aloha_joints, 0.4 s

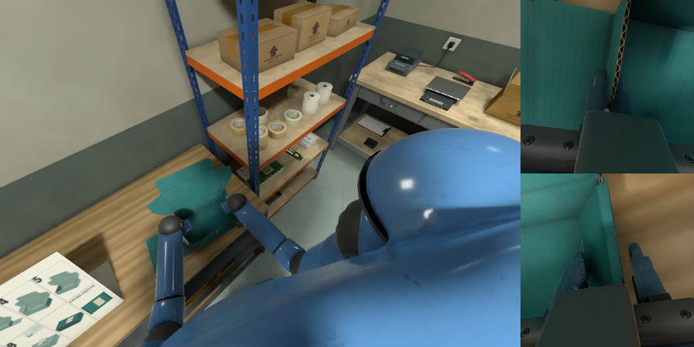R joints -14 -1 93 -6 -62 13, 531 -127 38, 50 2 -86, 4 -100 -1, 49. L joints -17 6 86 -5 -77 19, 513 104 19, 27 1 -96, 3 -100 0, 7. Torso joints 816. Base. Camera 90 -37 872, 51 -30 -81, -51 -86 0
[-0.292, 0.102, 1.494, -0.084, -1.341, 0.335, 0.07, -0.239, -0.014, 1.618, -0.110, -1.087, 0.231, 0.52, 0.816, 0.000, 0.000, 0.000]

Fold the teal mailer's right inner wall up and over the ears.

[-0.291, 0.106, 1.462, -0.084, -1.323, 0.336, 0.01, -0.209, -0.013, 1.602, -0.099, -1.077, 0.195, 0.00, 0.815, 0.000, 0.000, 0.000]
